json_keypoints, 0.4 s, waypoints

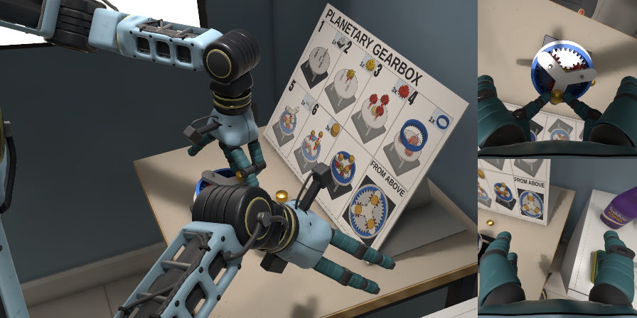R 474 -263 162, 72 15 -68, 21 -98 0, 112, tips 19 -74 127, 19 75 127, -19 74 127, -19 -74 127. L 454 11 104, -8 -2 -100, -20 98 0, 112, tips 19 92 115, 19 -92 115, -19 -17 129, -19 15 129. Base. Camera 116 -762 763, 33 73 -59, 89 -46 -7
{"right": {"points": [387.9, -280.9, 244.1, 460.2, -198.4, 162.2, 487.3, -327.3, 162.2], "thumb": [18.6, -74.0, 127.2], "index": [18.6, 74.6, 127.3], "middle": [-18.6, 74.0, 127.3], "ring": [-18.6, -74.4, 127.2]}, "left": {"points": [464.0, 13.9, 223.1, 441.1, 75.8, 103.3, 467.9, -53.1, 103.8], "thumb": [18.6, 92.1, 115.1], "index": [18.6, -91.9, 114.9], "middle": [-18.6, -17.0, 129.4], "ring": [-18.6, 15.4, 128.9]}, "base": [0.0, 0.0, 0.000]}

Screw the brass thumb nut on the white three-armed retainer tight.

{"right": {"points": [387.5, -280.8, 244.3, 459.8, -198.4, 162.4, 487.0, -327.3, 162.5], "thumb": [18.6, -74.2, 127.1], "index": [18.6, 73.9, 127.7], "middle": [-18.6, 73.7, 127.7]}, "left": {"points": [465.9, 18.1, 223.8, 475.9, 84.0, 104.3, 435.9, -41.5, 104.3], "thumb": [18.6, 92.0, 115.6], "index": [18.6, -91.4, 115.3], "middle": [-18.6, -2.9, 123.7], "ring": [-18.6, 2.4, 123.5]}, "base": [-0.1, 0.2, 0.000]}
